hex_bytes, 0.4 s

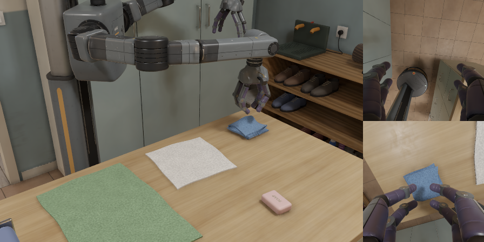R 268 653 1367, 0 100 0, -95 0 -32, 29, tips 22 -24 175, 22 24 175, -22 24 176, -22 -24 176. L 241 501 1927, 0 100 0, 66 0 -75, 151, tips 22 88 176, 22 -88 176, -22 -88 176, -22 88 176. Camera 759, 0 46 89, 100 1 0

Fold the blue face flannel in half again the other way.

81B8048D98087E949ECA0800800800800800800800800800800800800800800800800800800000800800800800800800800800800800800800
